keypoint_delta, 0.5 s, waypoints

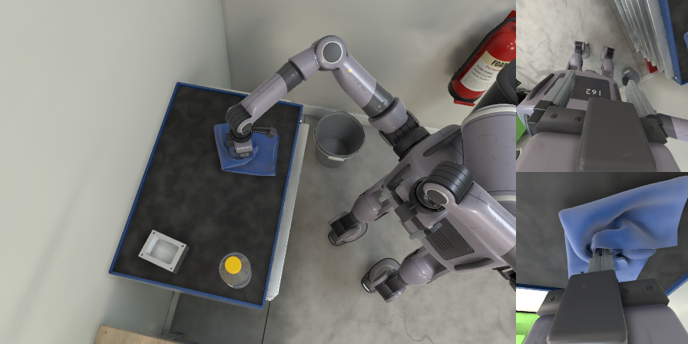R -46 1043 487, 2 100 0, -17 1 98, 4. L 322 777 207, 0 100 0, -54 0 84, 94. Camera 1070, 0 93 37, 100 0 0

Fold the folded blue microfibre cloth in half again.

R498507501507501476498501527 L498500501501501499501500499
